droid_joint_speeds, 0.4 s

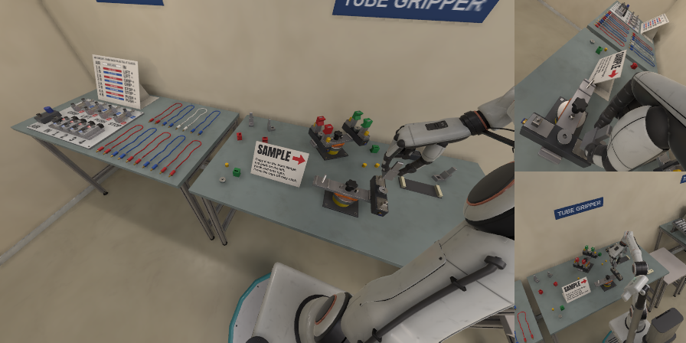R joints 25 20 79 -8 122 -156, 550 -103 205, -3 1 -100, 1 100 1, 12, tips 22 43 176, 22 88 178, 9 64 89, -14 61 79, -31 59 72. Torso joints 400. Base. Camera 14 185 643, 61 25 -76, 38 -93 0

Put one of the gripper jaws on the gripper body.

[-0.01, -0.04, 0.07, 0.04, -0.10, -0.03, 1.00, 0.000, 0.000, 0.000, 0.000, 0.000, 0.000, 0.000, 0.000, 0.000, 0.000, 0.000, 0.000, 0.000, 0.000, 0.000, 0.000, 0.000, 0.000, 0.000]
